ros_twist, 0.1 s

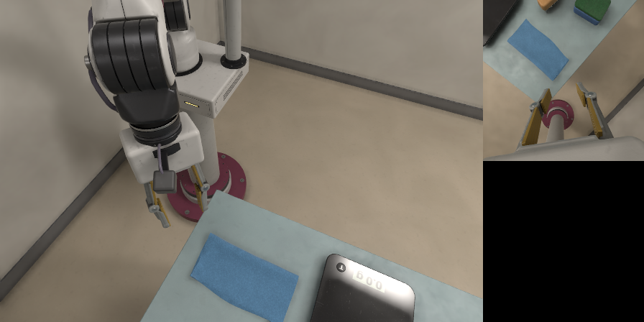R 513 346 981, 15 11 -98, 79 -61 5, 60. Camera 659 528 1423, -53 -24 -82, -42 91 0

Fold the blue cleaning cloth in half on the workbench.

finished: true
